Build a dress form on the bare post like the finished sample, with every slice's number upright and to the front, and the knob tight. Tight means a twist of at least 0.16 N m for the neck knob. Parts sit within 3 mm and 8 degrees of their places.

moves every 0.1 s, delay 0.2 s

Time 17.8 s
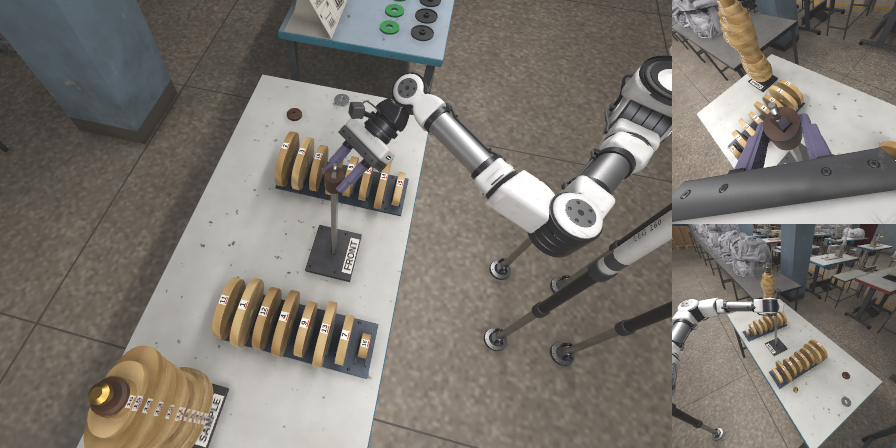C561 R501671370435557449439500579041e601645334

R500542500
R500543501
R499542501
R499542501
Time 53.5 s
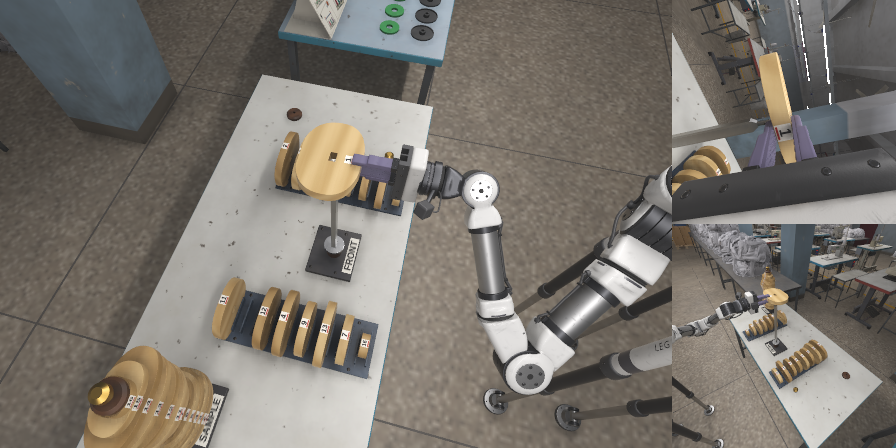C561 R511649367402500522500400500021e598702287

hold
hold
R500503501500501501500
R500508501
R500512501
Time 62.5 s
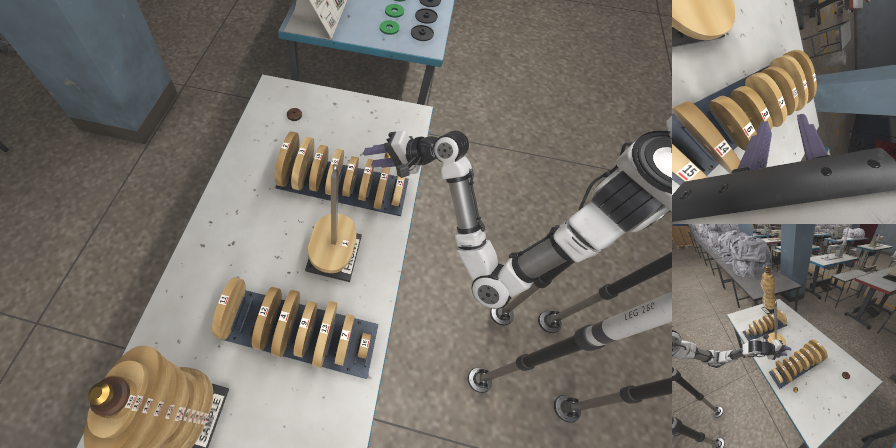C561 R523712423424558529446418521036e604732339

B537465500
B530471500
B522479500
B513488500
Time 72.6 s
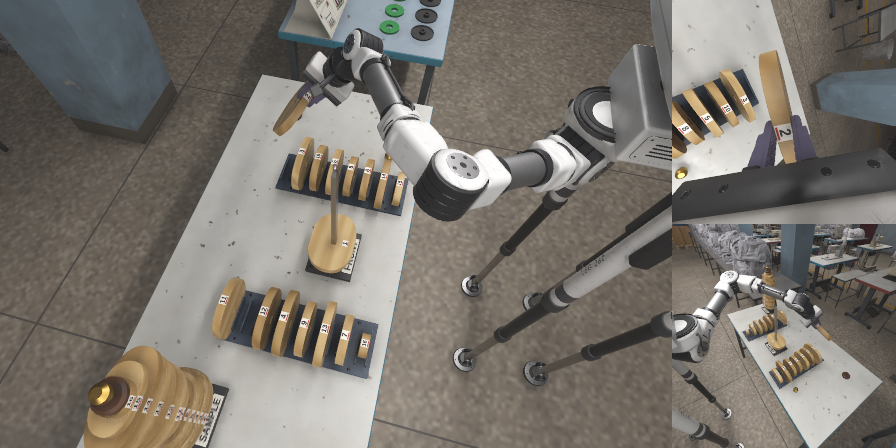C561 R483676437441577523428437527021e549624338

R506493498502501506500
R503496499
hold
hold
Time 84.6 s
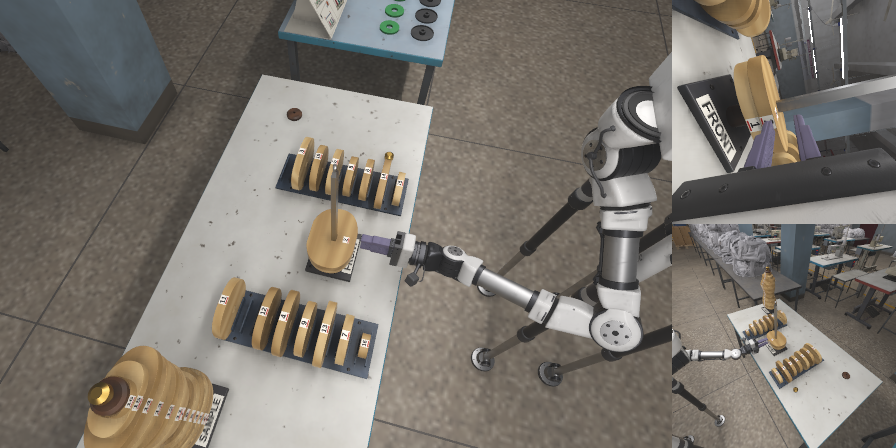C561 R521730367402501522499400500027e653705308

R514489543494505484500
R516488547493505483500
R515488546493505482500
R514488546494505482500
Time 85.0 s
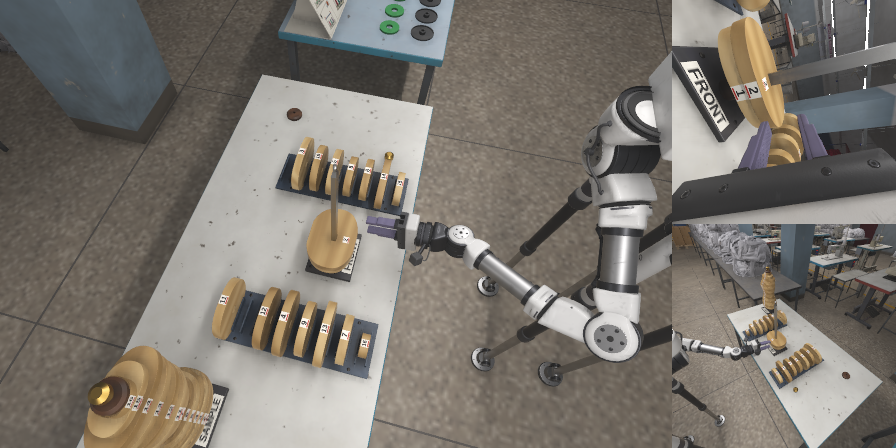C561 R525727380406519527482402506035e638690299

R512487546494505482500
R509489545494504482500
R504491542493503481500e431456530
R497493538493502481500e437457536
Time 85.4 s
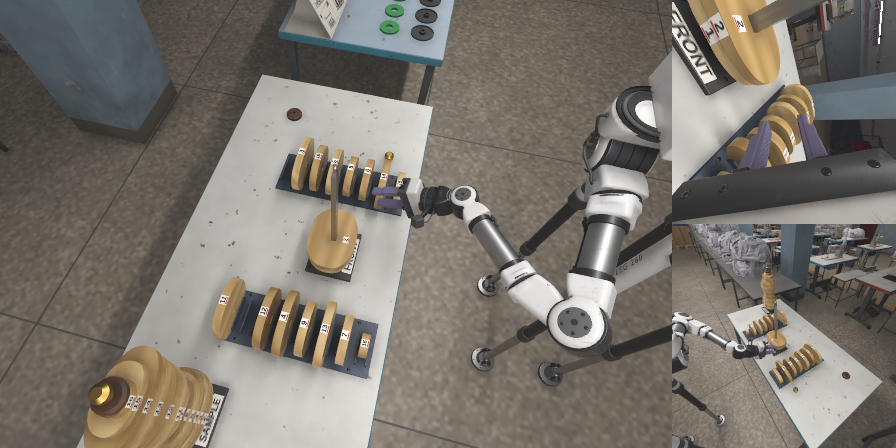C561 R531722399415543531460410516035e610672299

R491494535493501481500
R484496531494500481500
R478496528494499481500
R469498525494498481500
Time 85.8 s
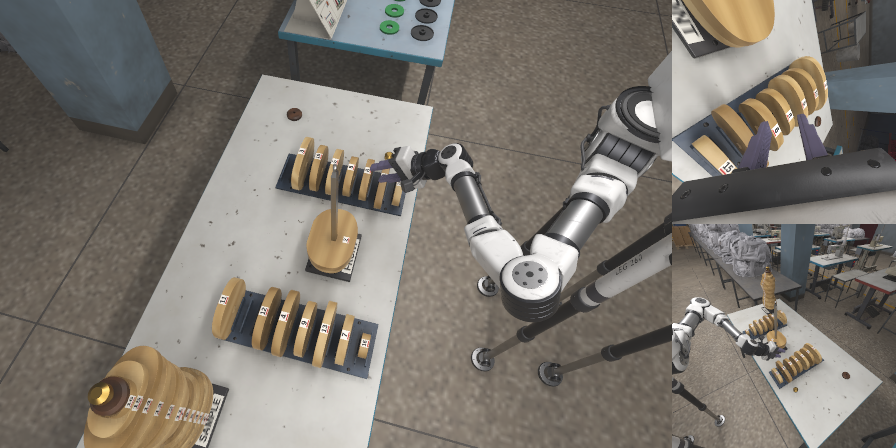C561 R530719415430566528439425525035e585656312

R463499523494497482500
R457499519494496482500
R454499517493496482500
R452499516493496482500
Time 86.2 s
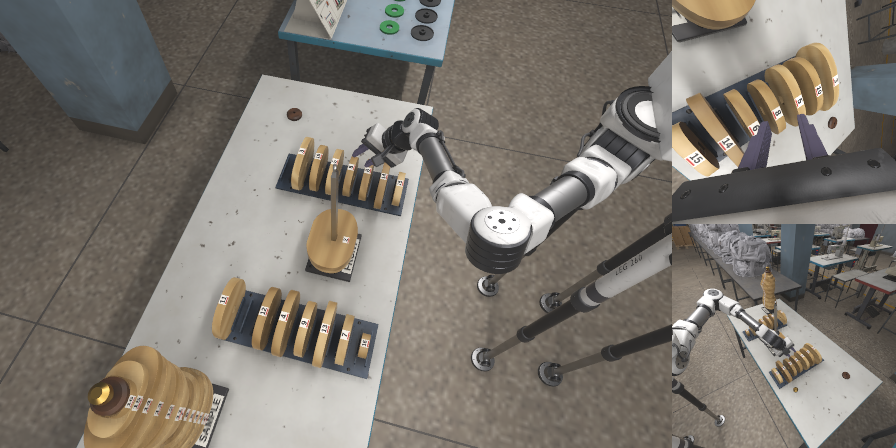C561 R518718425449584521422445529035e570644328

R453501517494495482500
R455500517494495483500e480508558
R457499516494495484500e483508564
R461500514494496486500
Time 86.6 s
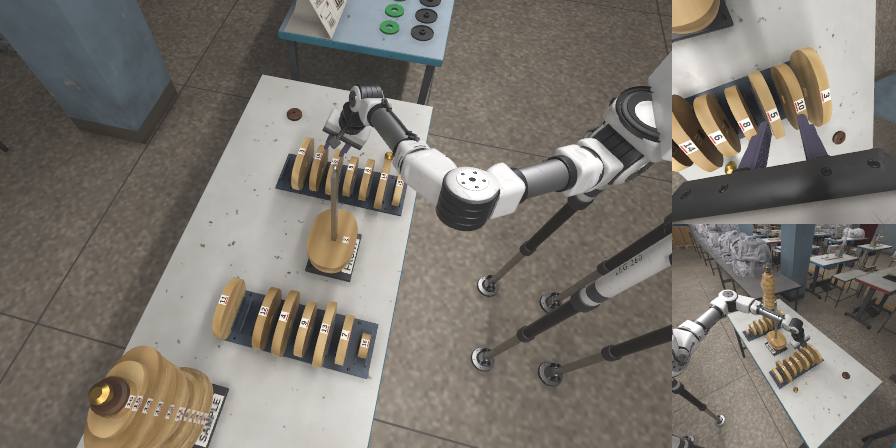C561 R499718431471595510409469528035e560644348

R465502511495497488500
R473508508496497491500
R482516504497498493500
R490520501498499496500
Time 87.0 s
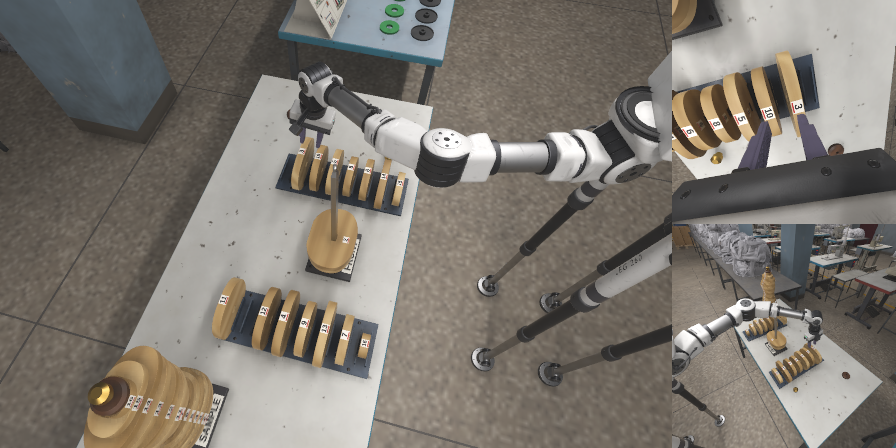C561 R483718437492600503403492525035e554649374

R494518499498499498500
R497511499
hold
R499501499
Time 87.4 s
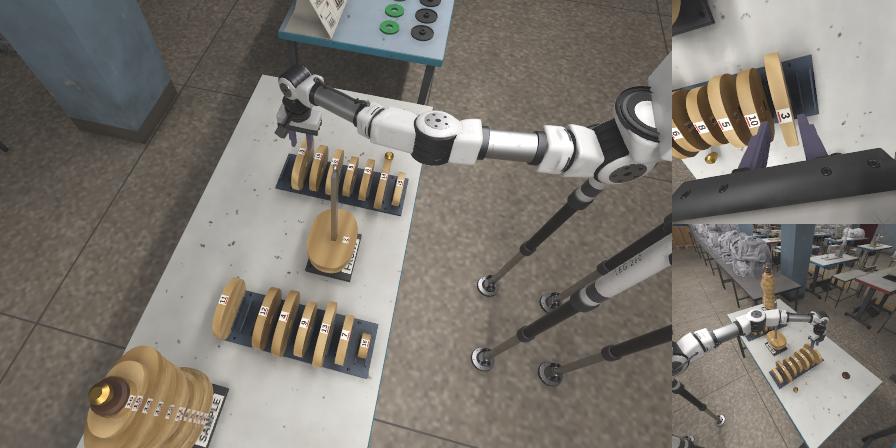C561 R478724439500600500403500523035e554655390

hold
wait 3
R500501500
hold
hold
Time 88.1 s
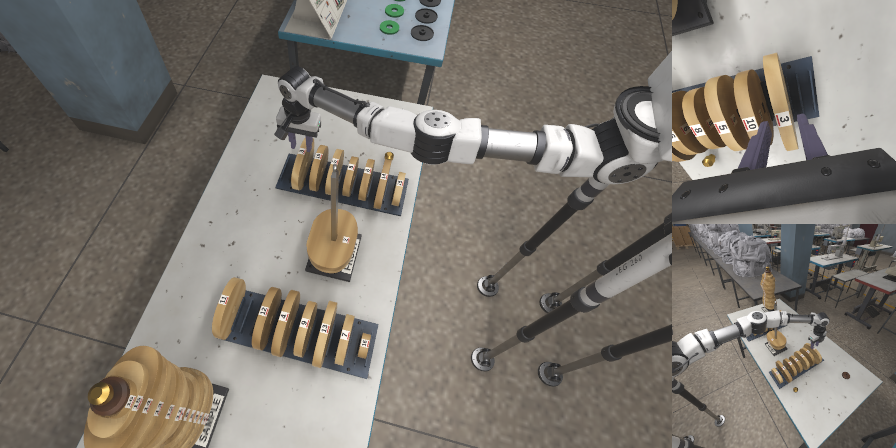C561 R478726438500600499403500523035e554656391

hold
R500505500
R500510499
R501514499
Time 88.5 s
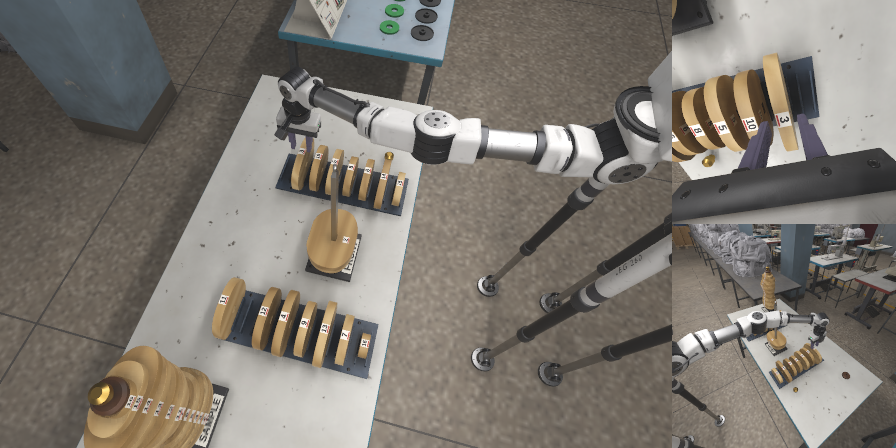C561 R478726439500600499403500523035e554656391

R500515499
R500514500
R500512500
R500507501
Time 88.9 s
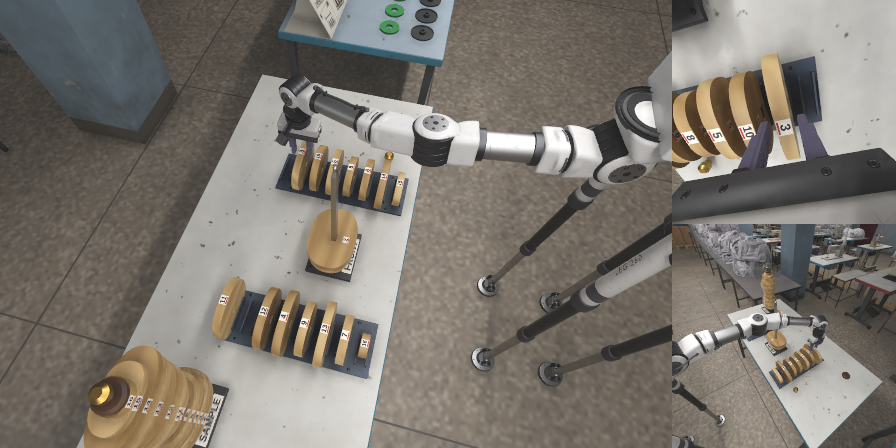C561 R478731438500600499403500522035e554659391

hold
hold
R500500500500500500464
hold
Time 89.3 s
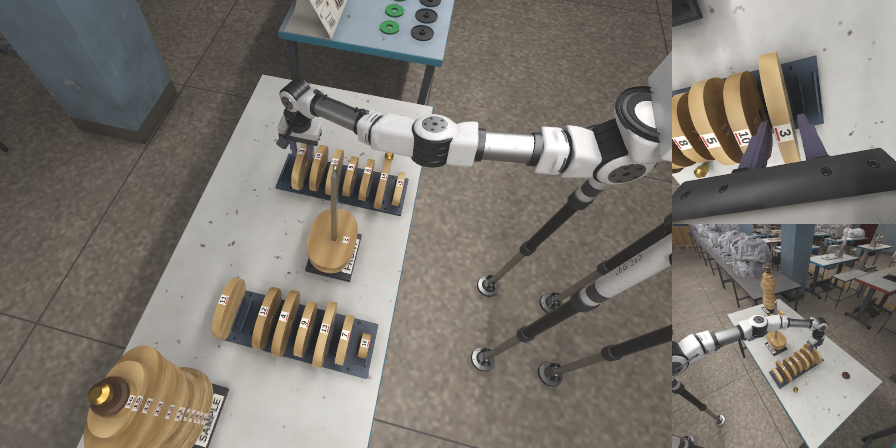C561 R478734438500600499403500523035e555661392

hold
hold
hold
hold
hold
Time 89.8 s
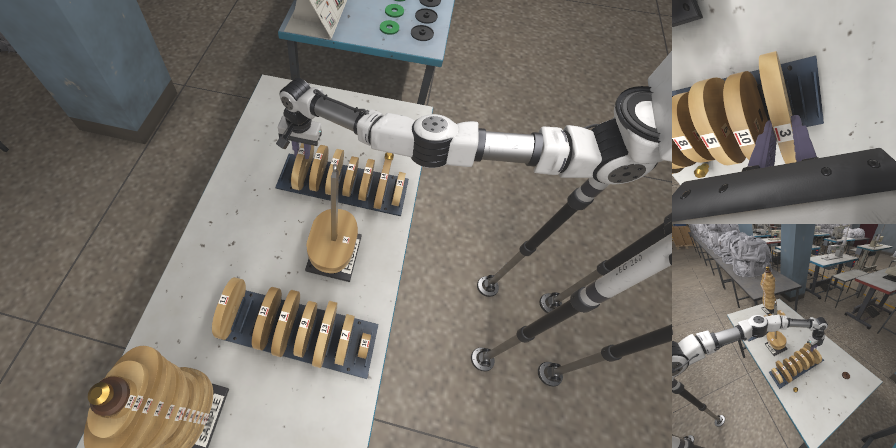C561 R478734438500600499403500523021e555661392

hold
R500495499
R500488499
R499477499e498485496
R499469500e498479497
R499462499e499478494
R499459499e499481495
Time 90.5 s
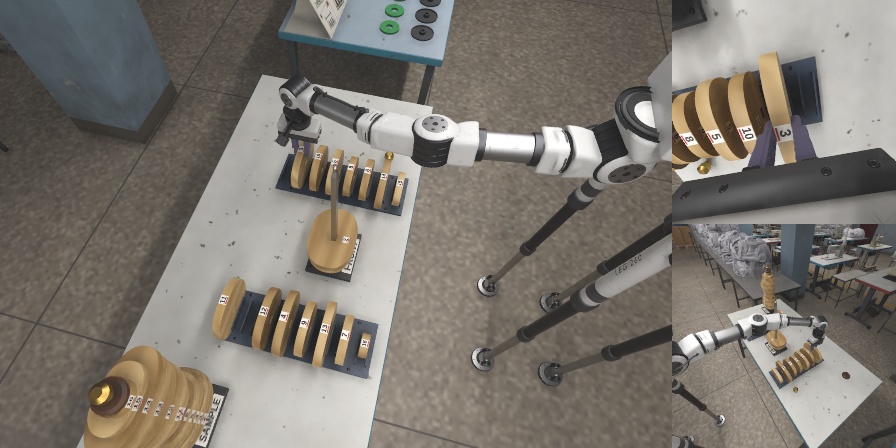C561 R478730438500600499403500523021e554658391

R499458499e500480497
R501458501501501500500e500479496
R504458501502501504500e498476480
R507458500503501508500e500471463
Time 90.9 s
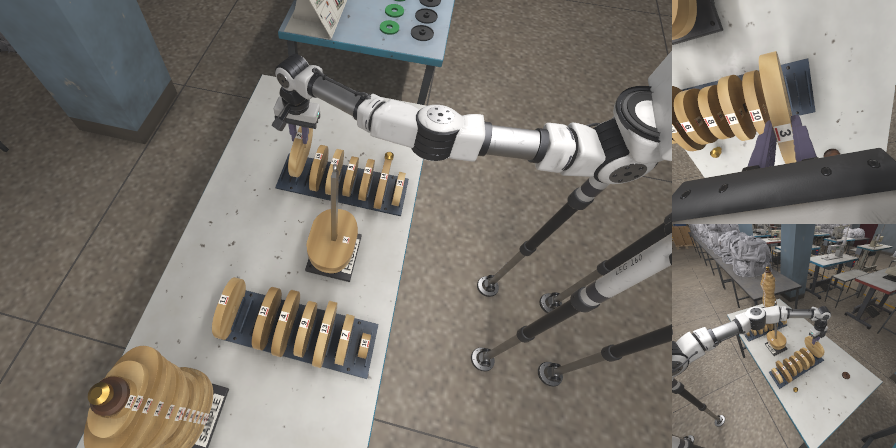C561 R478714438500600499403500523021e554650389

R511462498505502513500
R514467498506503516500
R516471498507503517500
R517472499507503517500
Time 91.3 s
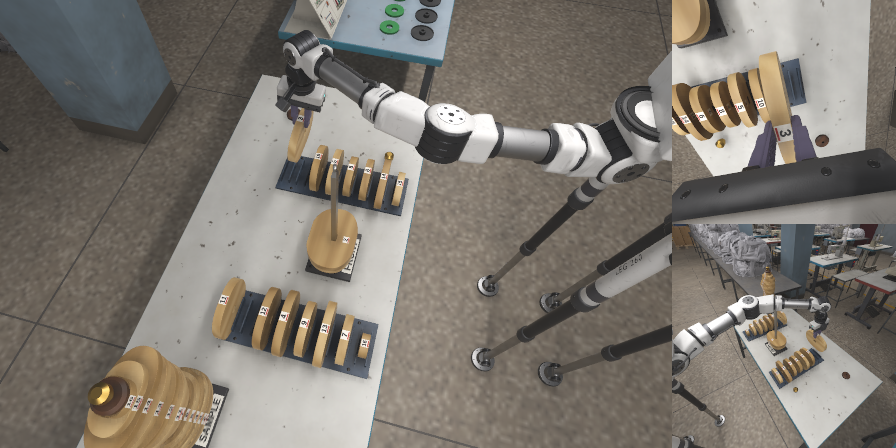C561 R480698438489599503404489524021e554639376

R517473498507503518500e515478456
R518473499507504518500e516478461
R518474498507504518500e517481464
R517473499507503518500e517484468
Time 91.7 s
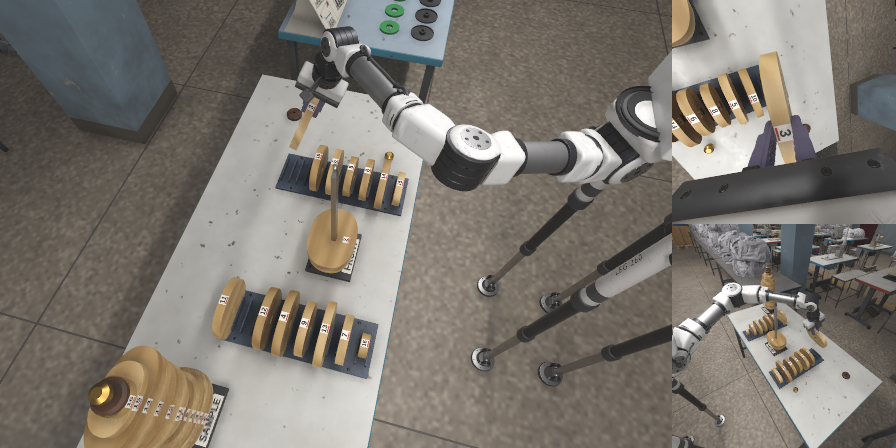C561 R486687437465593513411463526021e559630356

R517474499507503517500e516491470
R518472500507504517500e513504470
R518472499507504518500e512509471
R517472498507503519500e513504474
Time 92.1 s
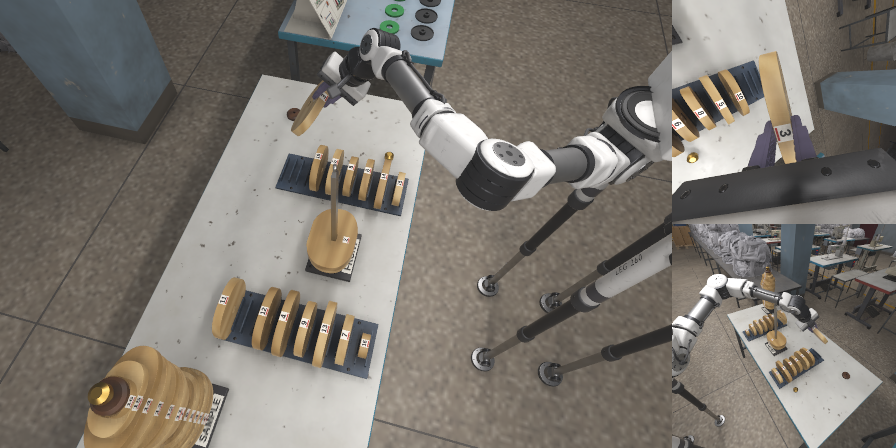C561 R493676437443579523425439525021e567623342

R516471497507503518500
R517471497507503517500
R515474498506503516500
R512479499505502514500
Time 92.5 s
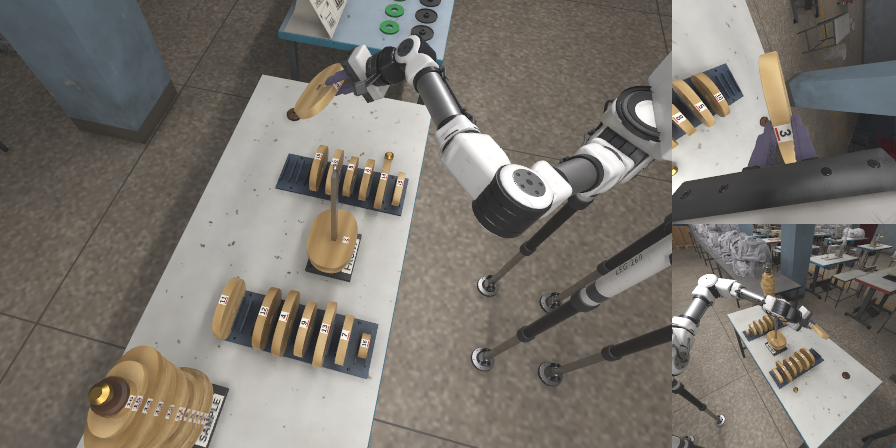C561 R500664437427560532444420522021e572625332

R508485499503501509500
R505490499502501506500
hold
R501499500
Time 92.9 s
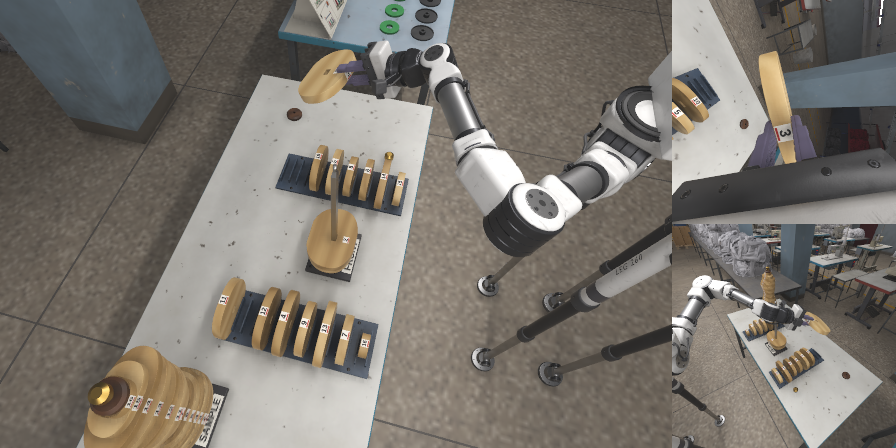C561 R506656436418543538461410518021e576628326

hold
hold
hold
B500502500
R500499500 B498509500
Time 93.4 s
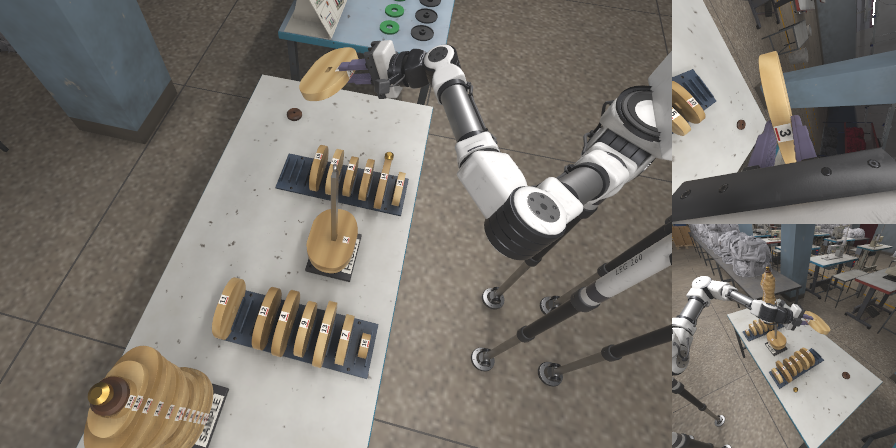C561 R506655436417541539463409517021e576628325

B495518500
R500498498501500501500 B492528500
B490534500
B489538500
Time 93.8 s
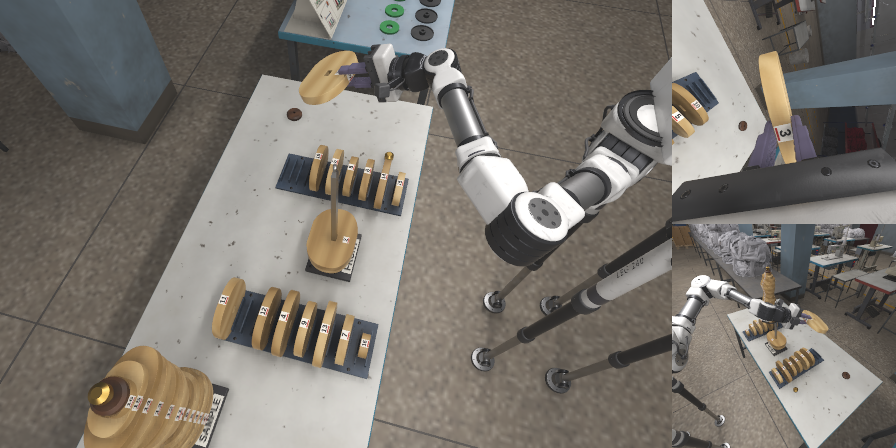C561 R506655433417541538463409518021e576628322

B489538500
B490536500
B491530500
B493522499
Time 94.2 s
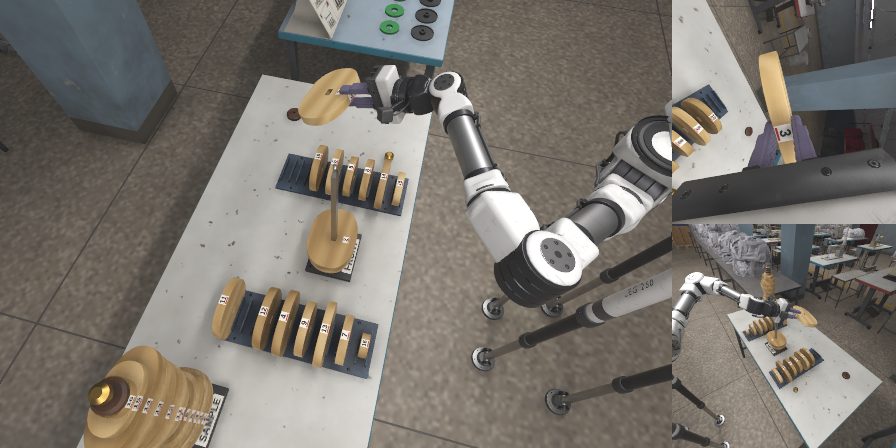C561 R507654418417541539463409517021e577629306

B496512499
hold
hold
hold
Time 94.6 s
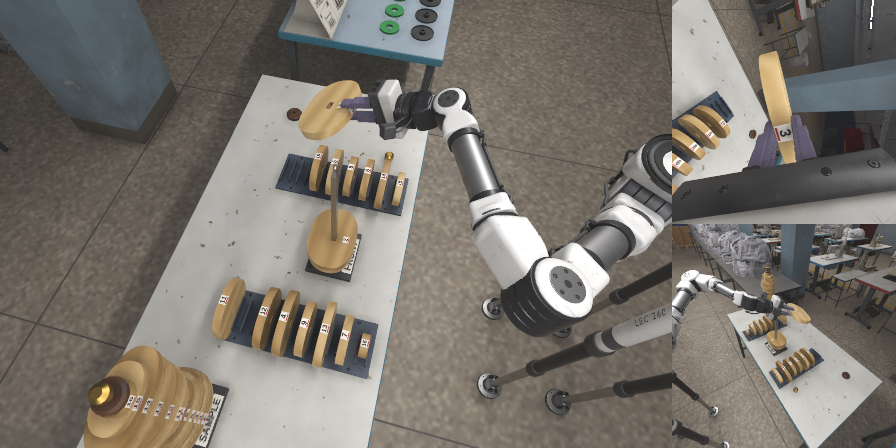C561 R508654407417540539463409517021e577629296

hold
hold
hold
hold
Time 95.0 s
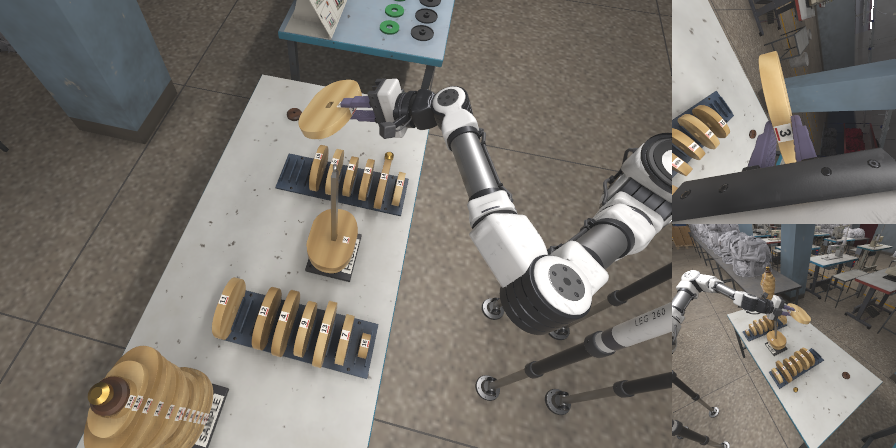C561 R508654408417541539463409517021e577629297

R501498498501500502500
R503496495502500503500
R506492489503499506500
R508488484504499509500
R511484478506498512500
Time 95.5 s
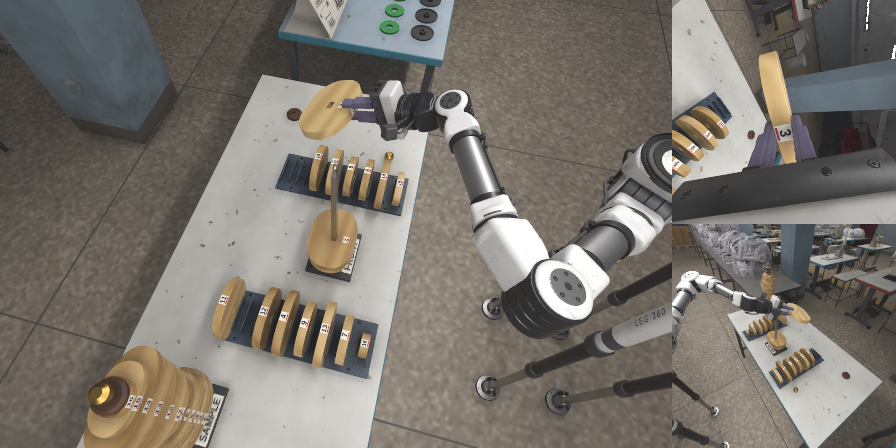C561 R508654407417539539465408516021e578630296

R513482473507498514500
R512484469507497515500
R508488467506496514500
R504494467505495511500e523523478
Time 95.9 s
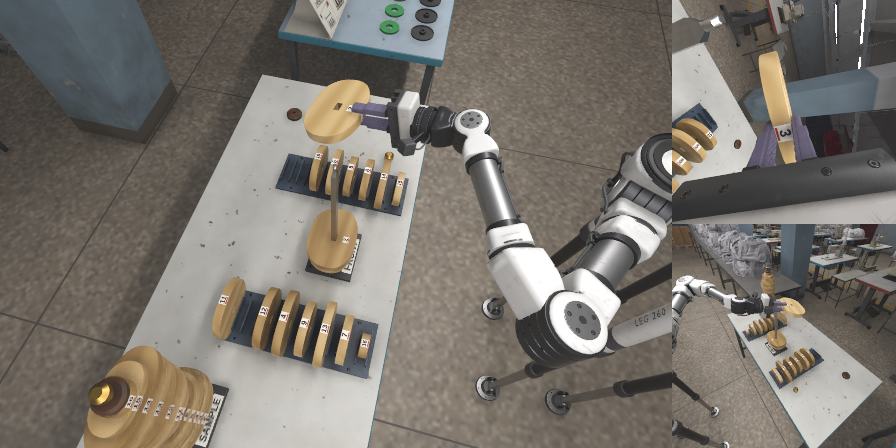C561 R512648399411523539479403509021e584636287

R500499466504494508500e523520480
R497503466502493506500
R495506466501493504500
R493508468501493503500
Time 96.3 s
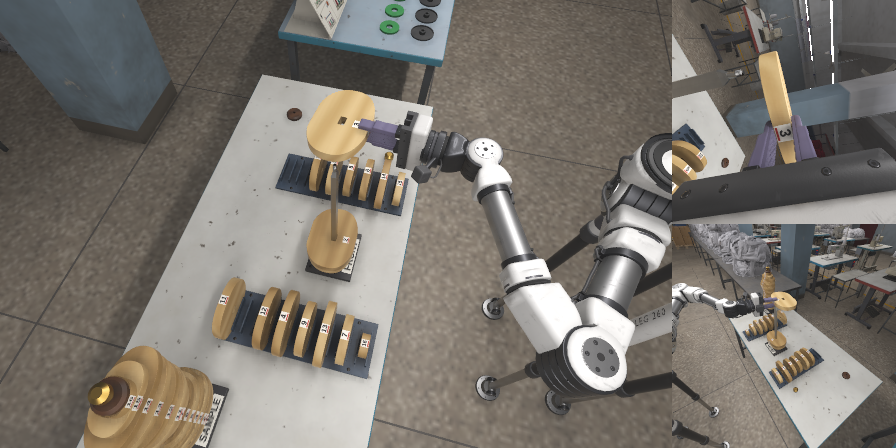C561 R515645384406505533495400501021e594646278

R493507470501493502500
R495505477501495502500
R497503485501497502500
R498501493
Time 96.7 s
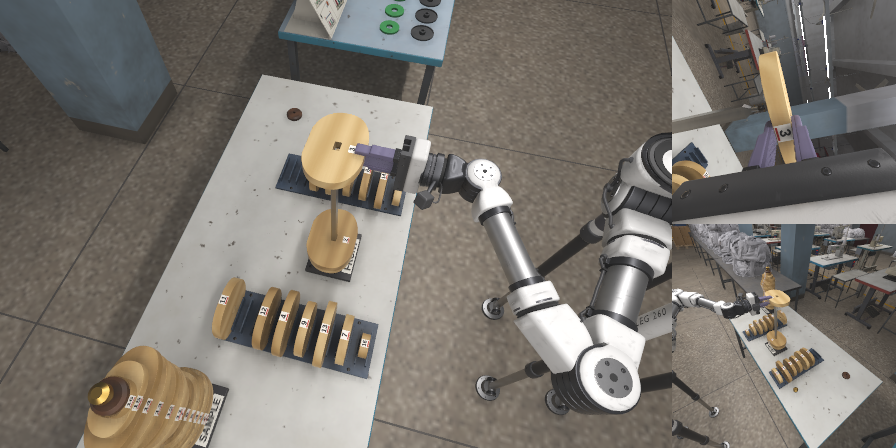C561 R512648371403501524499400500021e601653273

R499500498
hold
hold
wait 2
R501499501
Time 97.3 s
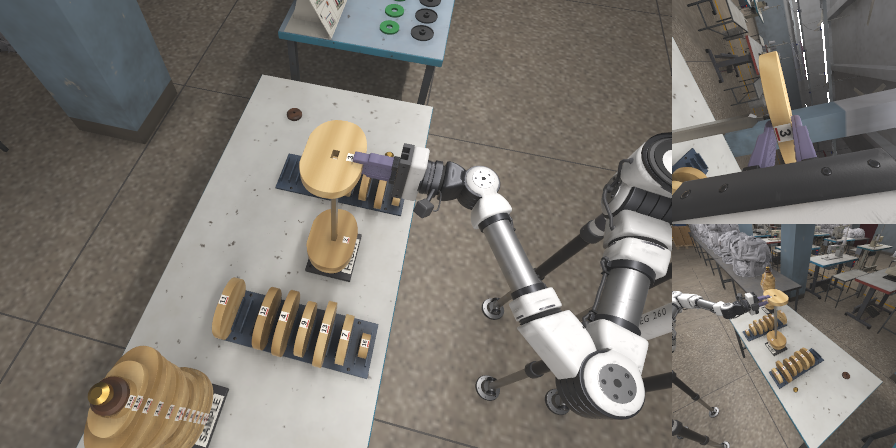C561 R512649368403500523500400499021e604656271

hold
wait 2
R500503500
R499507501499500500500
R499511501
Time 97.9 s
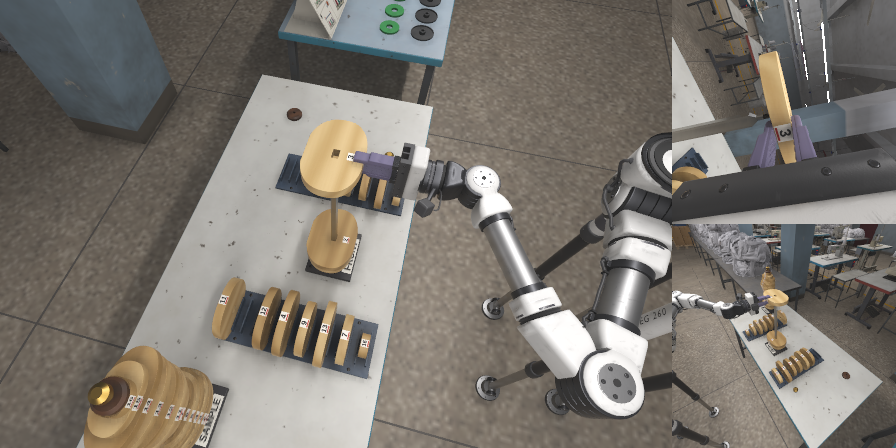C561 R512649369403500523500400499021e604655272

R499513501e499505501
R499514500e500508501
R499513499
R500513499
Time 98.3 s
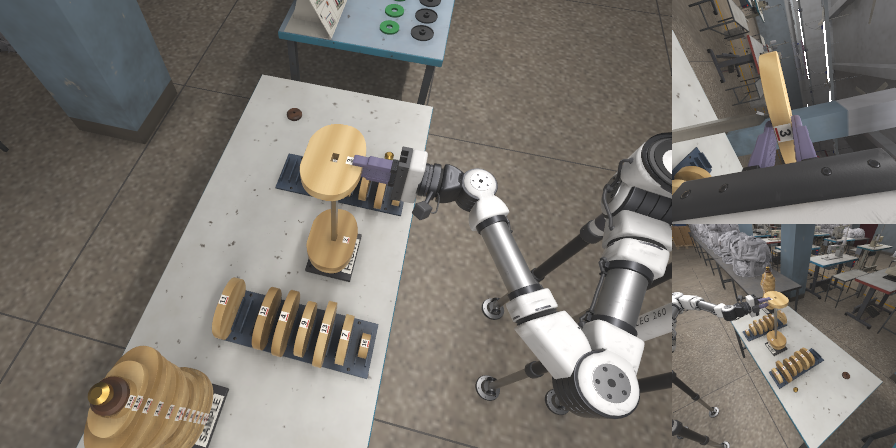C561 R512653369403500523500400500021e604658272

R501514500
R500514500
R500515500
R500520500
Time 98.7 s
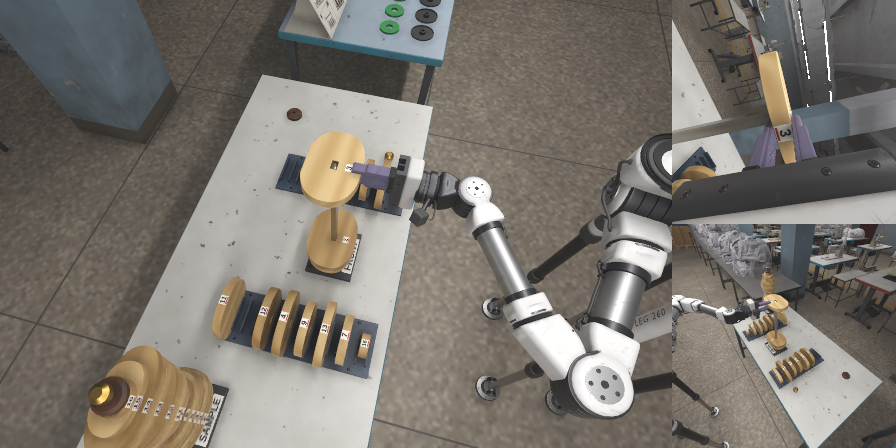C561 R512658369403500523500400500021e604662272

R500525501
R500534501e505525504
R500540501e507527504
R500544501500500500500
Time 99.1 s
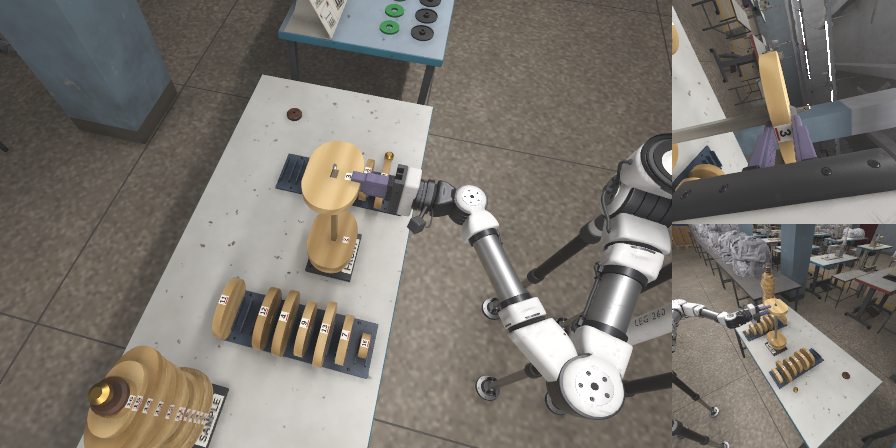C561 R512666369403500523500400500021e605669273

R501544501
R501543501
R500543501
R500543501e511525507
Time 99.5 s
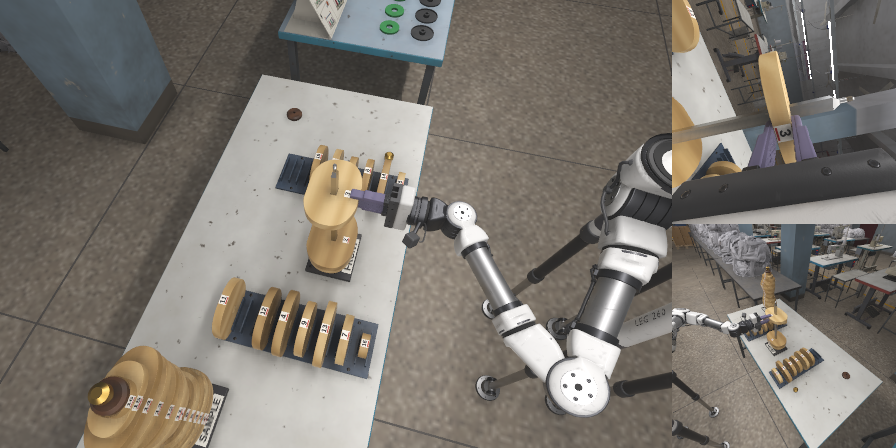C561 R512683369402500522500400500021e609681274

R501543501e511523507
R502543500
R501544500
R501542501
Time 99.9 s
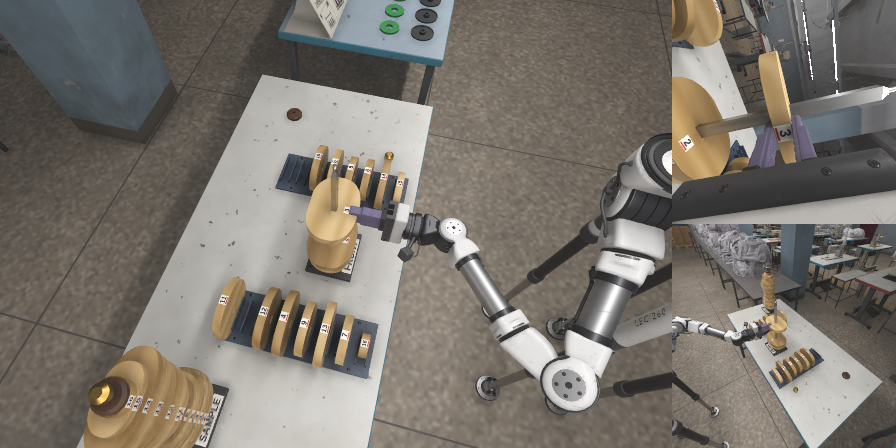C561 R512700369402500522500400500021e614692277

R500538501
R500531501
R500523501
R500515501
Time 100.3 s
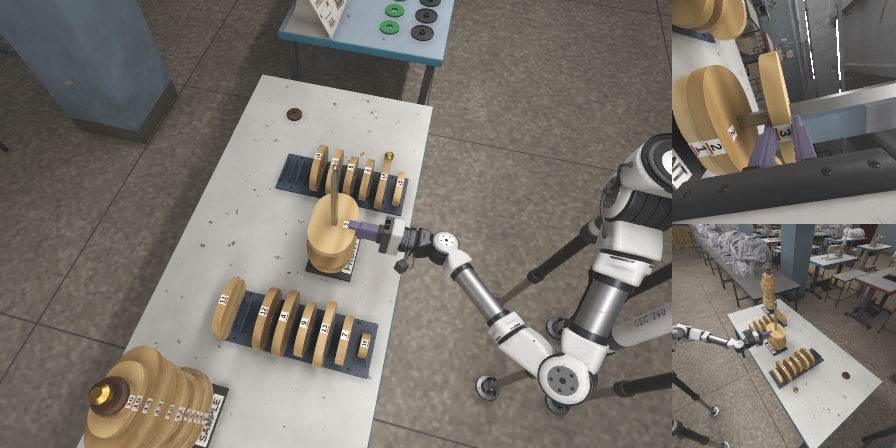C561 R512717369402500522500400500021e618701281

R500511501
hold
hold
hold
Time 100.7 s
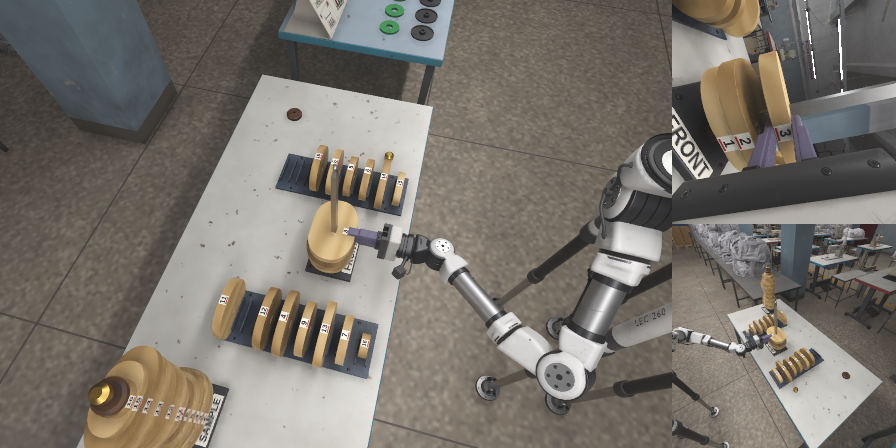C561 R512725369402500522500400500021e620705284

R500499501500501500514
R500499501500501500504
hold
hold
R500498500
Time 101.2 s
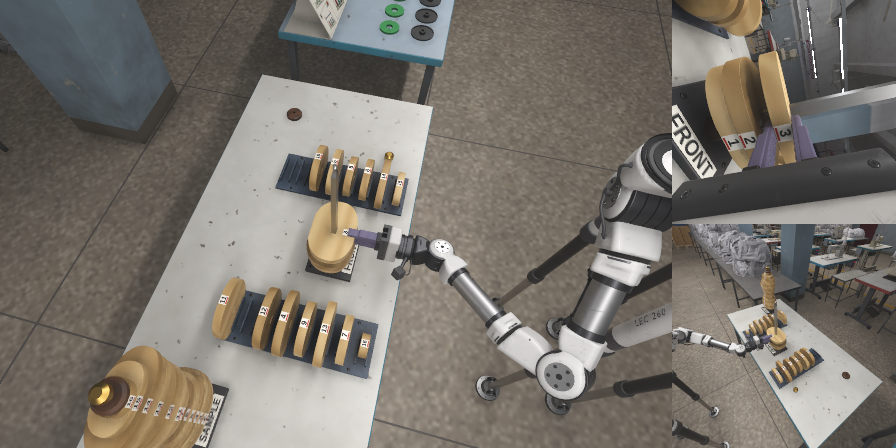C561 R512726369402500522500400500022e620705284

hold
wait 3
R503498499
R506498498
R510498497
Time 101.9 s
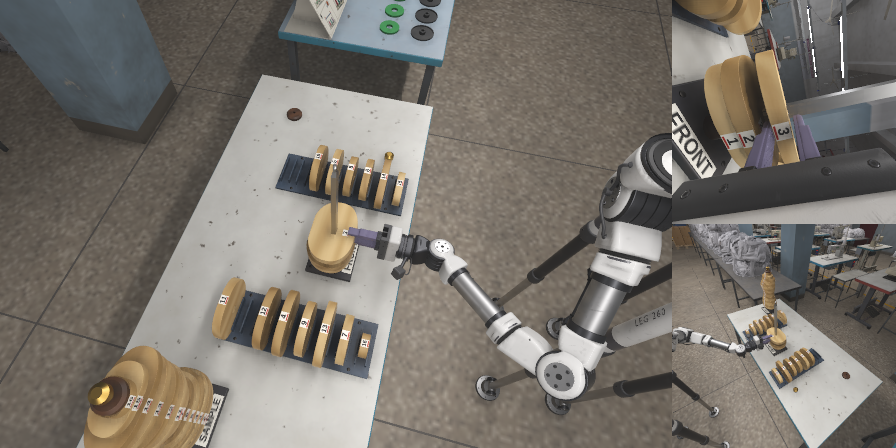C561 R512726369403501523499400500026e620705284

R511497496
R512497496
R512497496
R513497496
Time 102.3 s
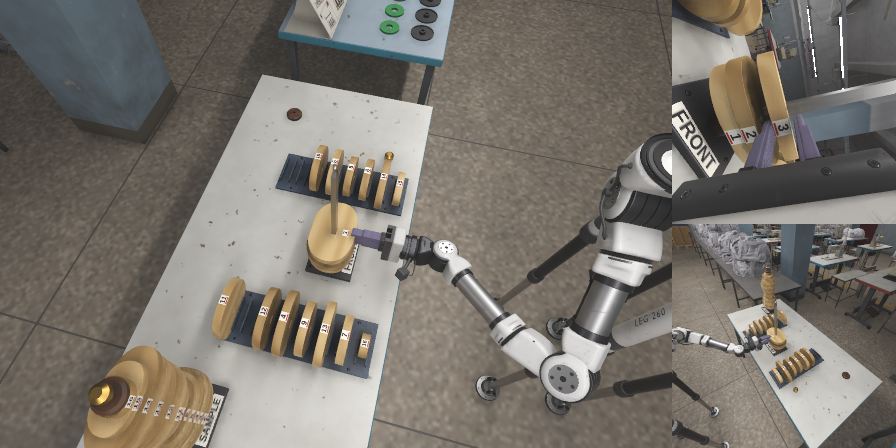C561 R515726368403501523499400500026e622704282

R512497496
R507501498e517510503
Re528524511
Re534531518
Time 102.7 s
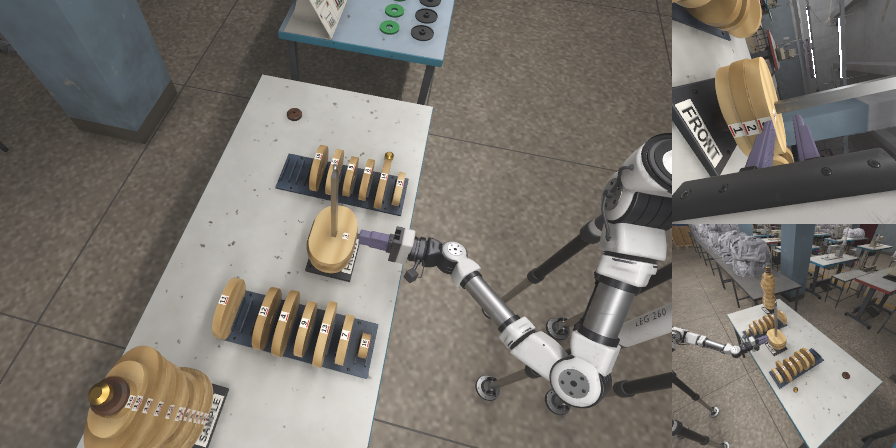C561 R520724367403500523500400500025e626703280

Re534530522
Re532528524
R500500500e530527525
R500500500500500499500e527524526
